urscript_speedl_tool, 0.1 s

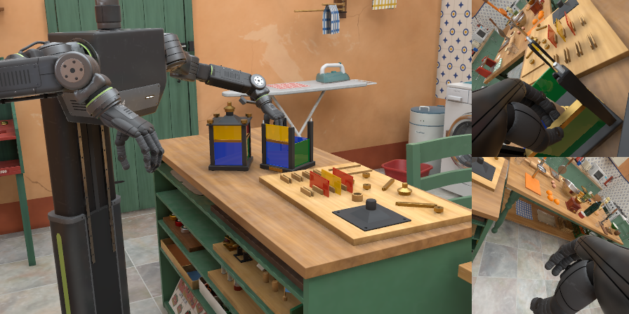R -189 271 959, 0 100 0, 98 0 -17, 40, tips 13 13 104, 18 66 105, 3 66 106, -10 66 102, -23 68 92. L 126 450 1954, 2 100 1, -71 1 70, 8, tips 13 -30 104, 19 -51 105, 5 -50 104, -8 -36 47, -18 -35 43. Base. Camera 572, -1 26 96, 100 3 0

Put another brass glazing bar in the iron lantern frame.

speedl(in_tool([0.000, 0.000, 0.000, 0.00, 0.00, 0.00]), a=5) # right
rq_move(127) # right
set_thumb([0.000, 0.000, 0.000]) # right
set_index([0.000, 0.000, 0.000]) # right
set_middle([0.000, 0.000, 0.000]) # right
set_ring([0.000, 0.000, 0.000]) # right
set_little([0.000, 0.000, 0.000]) # right
speedl(in_tool([-0.003, -0.002, -0.004, 0.00, 0.00, 0.00]), a=5) # left
rq_move(255) # left
set_thumb([-0.008, 0.050, 0.017]) # left
set_index([0.002, -0.025, 0.016]) # left
set_middle([0.002, -0.027, 0.014]) # left
set_ring([0.000, 0.000, 0.000]) # left
set_little([0.000, 0.000, 0.000]) # left
set_base([0.000, 0.000, 0.00])
